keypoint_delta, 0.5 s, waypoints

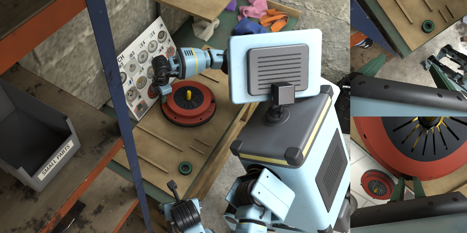R -59 1166 915, 0 100 0, 46 0 -89, 21. L 11 1083 381, -9 88 47, 98 0 19, 110. Base. Camera 1237, 0 82 57, 100 0 0

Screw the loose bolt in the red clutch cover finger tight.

R500500500510499482491499519 L500500500500500499500500501 B500500500
